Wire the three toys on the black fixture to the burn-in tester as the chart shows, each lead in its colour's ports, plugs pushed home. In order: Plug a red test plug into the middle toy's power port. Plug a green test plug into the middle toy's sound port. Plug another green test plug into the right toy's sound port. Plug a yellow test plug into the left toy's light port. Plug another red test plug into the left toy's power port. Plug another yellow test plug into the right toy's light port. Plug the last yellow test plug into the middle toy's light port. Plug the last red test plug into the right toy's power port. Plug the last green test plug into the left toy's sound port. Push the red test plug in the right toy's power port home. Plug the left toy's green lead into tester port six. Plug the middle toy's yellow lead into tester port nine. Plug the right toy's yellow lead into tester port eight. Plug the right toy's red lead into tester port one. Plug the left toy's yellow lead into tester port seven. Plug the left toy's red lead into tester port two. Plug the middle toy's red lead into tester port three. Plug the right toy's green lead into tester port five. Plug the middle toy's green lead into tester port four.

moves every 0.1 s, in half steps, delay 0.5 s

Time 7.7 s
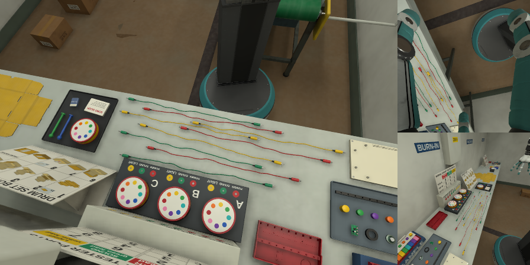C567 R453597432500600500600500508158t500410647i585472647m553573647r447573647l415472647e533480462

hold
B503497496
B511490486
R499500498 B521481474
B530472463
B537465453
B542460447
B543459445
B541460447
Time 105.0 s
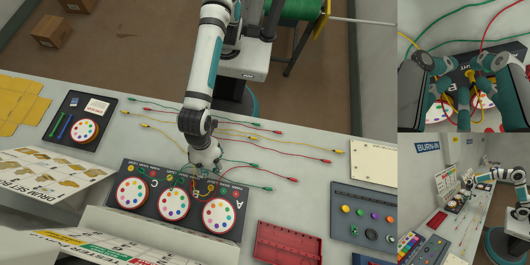C567 R501677292514597480519477404037t500474646i525492647m515521646r484522647l475492647e508585398

R590496503518536482500
R586496500519536484500
R584500498519538484500
R584502498518538482500
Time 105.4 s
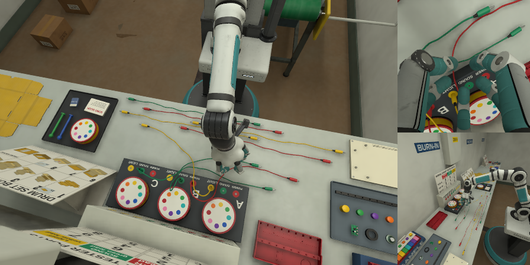C567 R521674294521597489489491401036t500474646i525492647m515521646r484522647l475492647e512585397

R584504500518536482500
R582504501518536482500
R581504502518538482500
R579506503518538482500
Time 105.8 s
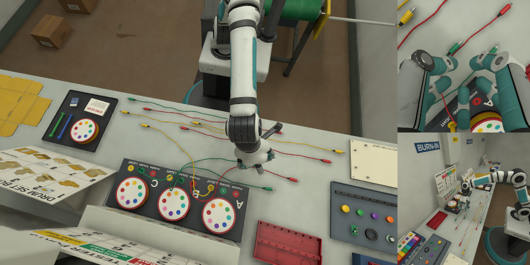C567 R541673295530595496462508408036t500474646i525492647m515521646r484521647l475492647e516586395

R579508503520538481500
R581510502520538481500
R582512499519538484500
R578512501519538484500
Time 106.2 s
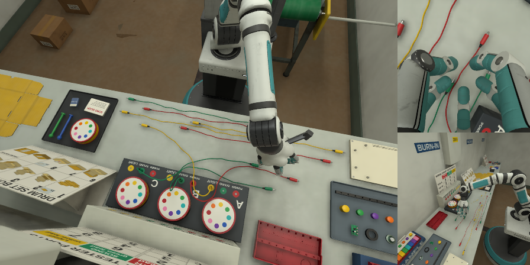C567 R561673296542591499440527425036t500474646i525492647m515521646r484521647l475492647e520587393

R577514503518538482500
R576518506518538482500
R575522504518538482500
R572528503518540482500
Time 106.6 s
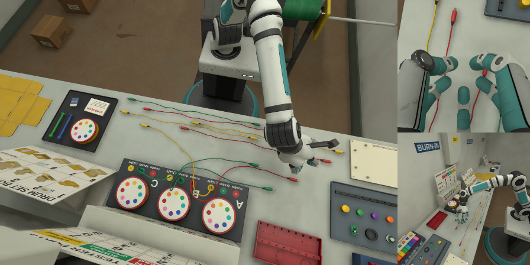C567 R580674296553585498426545450036t500474646i525492647m515521646r484521647l475492647e524588392

R564536504518540482500
R543548504517532484500
R522556500513526488500
R506550498508518493500
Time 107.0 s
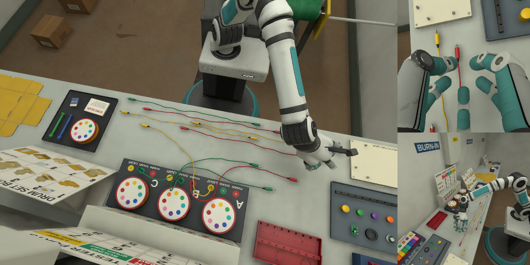C567 R596676297561579494422558477036t500474646i525492647m515521646r484521647l475492647e528589391

R497538499504512494500
R497522497503506497500
R497510499
hold
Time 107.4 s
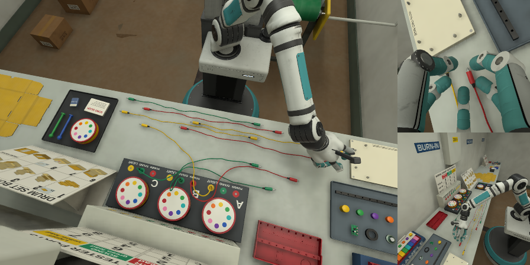C567 R611685298568572486429569510036t500474646i525492647m515521646r484521647l475492647e533590390

hold
hold
hold
R499512507500502500500
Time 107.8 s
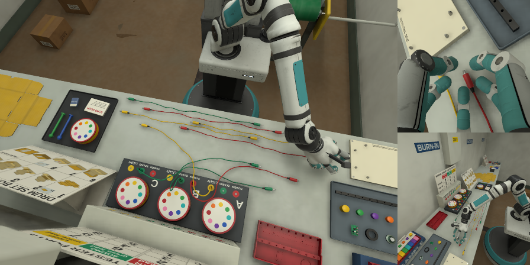C567 R611691298569570483432571518036t500474646i525492647m515521646r484521647l475492647e534592388

R502522514498504501500
R503530514498504501500
R501532508
R499528503
R497520499
R497512499
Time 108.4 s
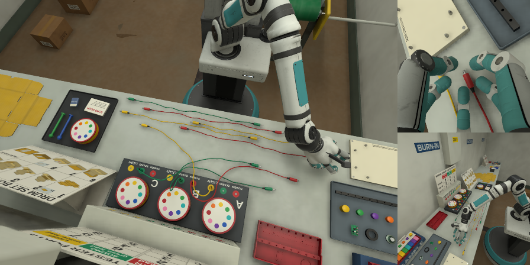C567 R612692299569570483432571518036t500474646i525492647m515521646r484521647l475492647e534592388

hold
hold
R496510500t500503500i497501500m499498501r502498500l503502500
R496512500t500506500i493502500m496496501r503497500l505502500
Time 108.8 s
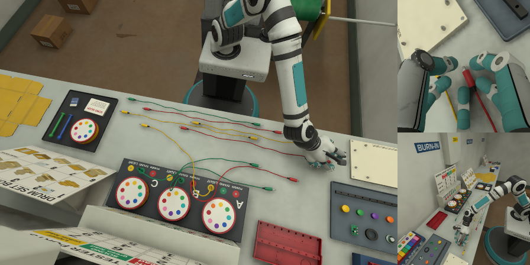C567 R613697301568570481432571519036t500474646i525492647m515521646r484521647l475492647e535592388

R497514499t500509500i495502500m497498501l505502500
R499514498t500504501i495502500m497498501r503498501l505502500
Rt500505500i495502500m497498501r503499501l505502500
R499508498r503499501l505501500
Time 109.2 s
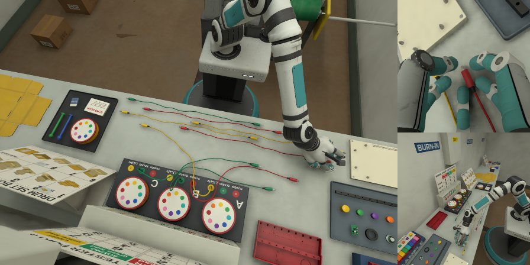C567 R613698301568570481432571519035t500474646i525492647m515520646r485520646l475492647e536593387

R499498498t500504498i495501498m497499499r503500499l505501498
R499486498t500507497i491503495m493495496r507496496l509503495
R497472499t500500501i499500500m497502500r503501500l501500500
R496468500t500498501r503502501
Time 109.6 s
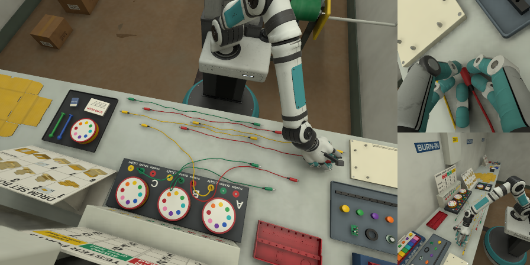C567 R612700301568571481432571519020t500481647i519494647m512513646r487513646l481494647e536593387

R496476500i503499502r504502502l497499502
R497488499m496502500
Rr505500499
Ri501500500l499500500
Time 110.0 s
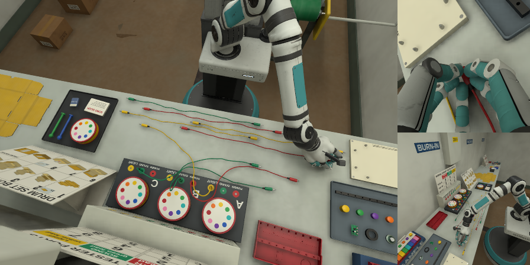C567 R613698301568571481432571519015t500486645i513496645m511511646r488512646l486495645e536593388

Rm495500498r506499498
Rm495499498
R497498499501500502500m494499497
R497480497496494506500m494499498r506498497
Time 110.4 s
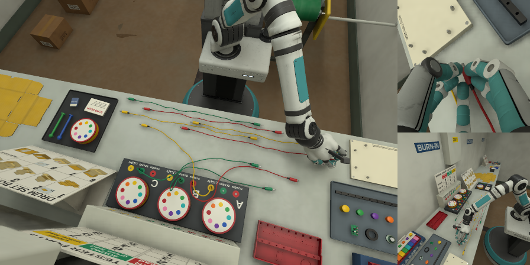C567 R613693301568571481432571519019t500484646i515495646m512514648r488514648l485495646e535591390

R493460499489486511500
R479450502483476516500m493498498r507497497
R464452506479468522500
R448462506476466525500
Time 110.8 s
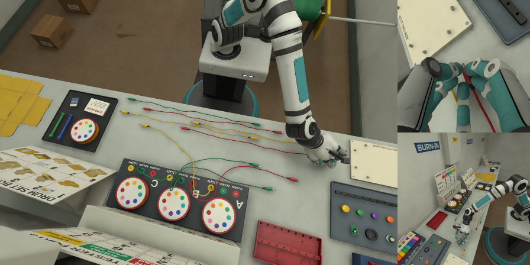C567 R613693301568571481432571519019t500484646i515495646m512514648r489515648l485495646e535591390

R439476505475464528500m492498497r507498497
R434486507476464527500r508498497
R433492510476466525500m492498497
R431494511476466525500
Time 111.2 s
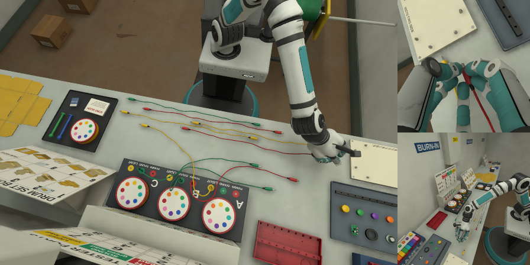C567 R611685301565574482425566506019t500484646i515495646m512514647r489514647l485495646e533588394

R430496509476464527500m491498496r508498496
R428498510476464527500r509498496
R428498508476466525500
R429498505476466525500
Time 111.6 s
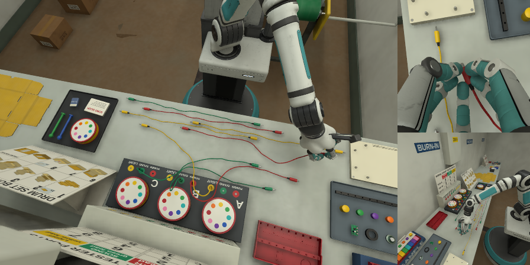C567 R597678304553583483417546469018t500484646i515495646m511514647r489513647l485495646e529584400

R428498503478466526500m491498497
R428498499476466527500m490498497r510498496
R427500495476466527500
R427504491476466527500
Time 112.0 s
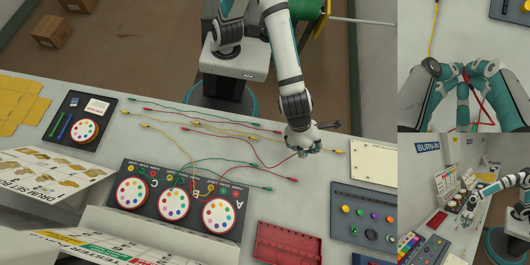C567 R582676306541588478423521440017t500484646i515495646m511513647r489513647l485495646e525581407

R424504483476466525500
R426504476476466525500r511499496
R427504469477466524500m489499496
R427508463478466526500
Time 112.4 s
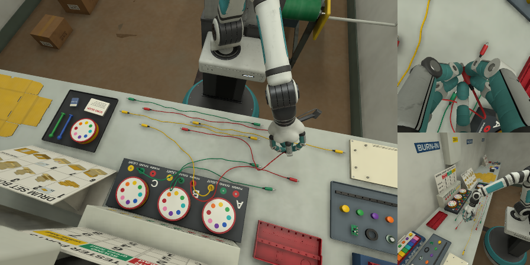C567 R566675306531591471440494421017t500484646i515495646m511513647r489513647l485495646e522579414

R425510455477468524500
R428510445477468524500r512499496
R429508438477468524500
R431510435477468524500
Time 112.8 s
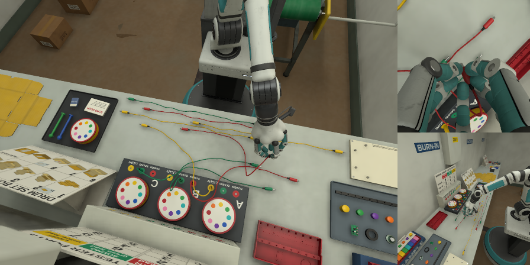C567 R551675302523589460465469411017t500484646i515495646m511513647r489513646l485495646e520578418

R431516437477470522500m488499495
R442526442480474519500r513499496
R458534450485480517500
R475536465489486511500
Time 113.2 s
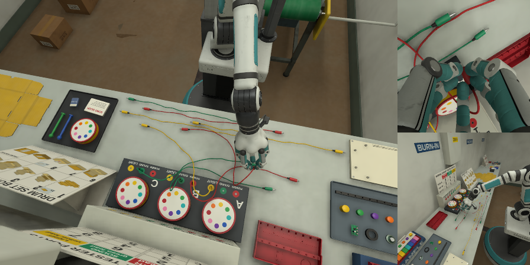C567 R537676293518585451492452413017t500484646i515495646m511513647r489513647l485495646e518579413

R489532479494492507500
R494522490m487498496
hold
hold
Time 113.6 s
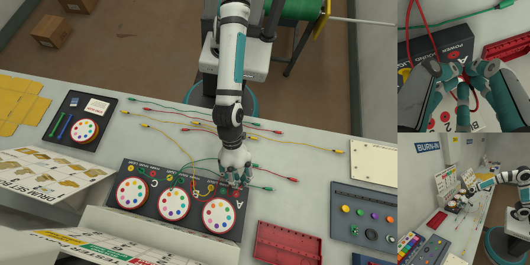C567 R523679277517579441522439424017t500484646i515495646m511513647r489513647l485495646e514582404

Rm486498495
Rr514498495
hold
hold
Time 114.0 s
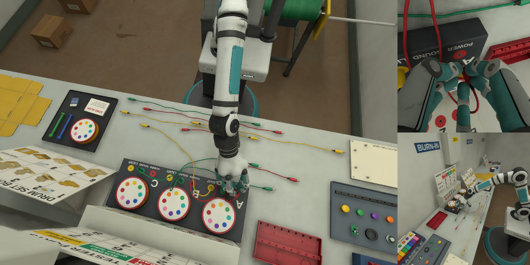C567 R521684273517577439528437428017t500484646i515495646m511514647r490513647l485495646e513585398

R494508502m486498494
Rm485498494
hold
Rm485498494
hold
R497510499r515498494
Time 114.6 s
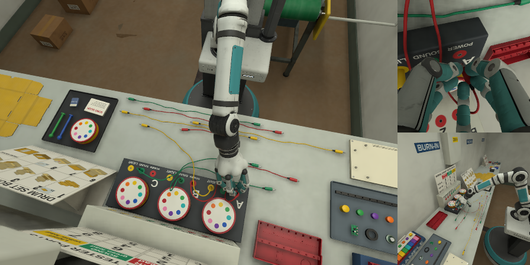C567 R521684273516577439528437428017t500484646i515495646m511514647r490513647l485495646e513585398

R500518500
R500522500
R497520499
R496516500m484497493
R496516500
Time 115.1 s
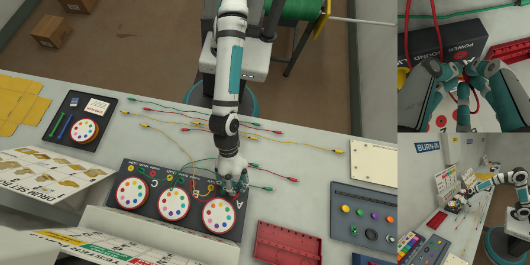C567 R521684273516577439528437428017t500484646i515495646m510513647r490513647l485495646e513585398

R496514500
R496514500
R494514500
Rr516497493
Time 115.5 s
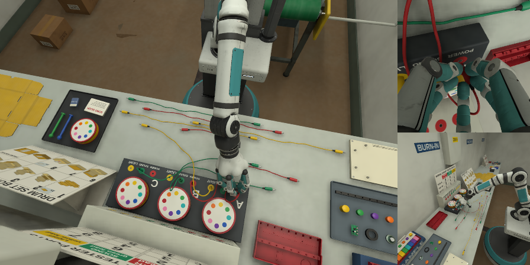C567 R522686273516577439528437428017t500484646i515495646m510513647r490513647l485495646e514585397

hold
Rm483497493
hold
R496508500504500500500
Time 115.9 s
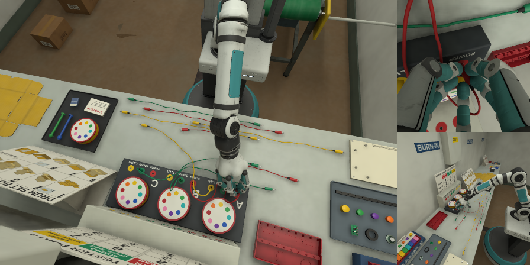C567 R522688273516577439528437428017t500484646i515495646m510513647r490513647l485495646e514586396

R496508502509500501500
R496508502512500504500
R494508502517500504500
R493510503517500504500m483497493r517497493
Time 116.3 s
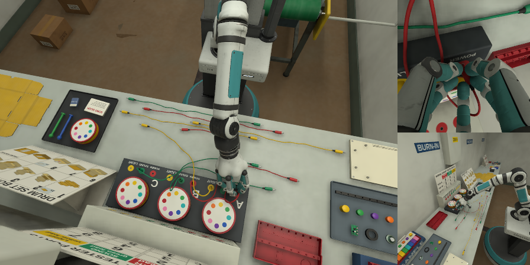C567 R522688273516577439528437428017t500484646i515495646m510513647r490513647l485495646e513586396

R492512501512500502500
R494512500
hold
R494512502503500501500m482496492
